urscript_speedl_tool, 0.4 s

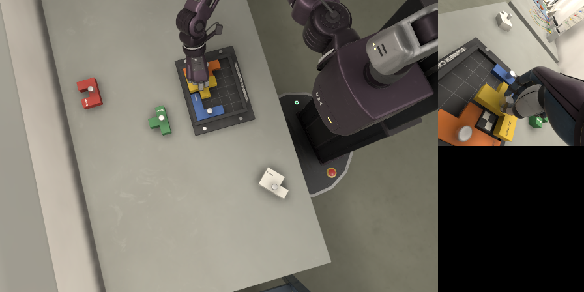R -54 1052 379, -7 100 0, 20 2 -98, 10, tips 13 30 105, 19 53 105, 3 51 103, -7 27 57, -16 28 52. Base. Camera 1130, 0 99 16, 100 0 0

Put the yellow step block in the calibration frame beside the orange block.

speedl(in_tool([0.002, 0.001, 0.015, 0.00, 0.00, 0.00]), a=5)
rq_move(255)
set_thumb([0.000, 0.000, 0.000])
set_index([0.000, 0.000, 0.000])
set_middle([0.000, 0.000, 0.000])
set_ring([0.000, 0.000, 0.000])
set_little([0.000, 0.000, 0.000])
set_base([0.000, 0.000, 0.000])
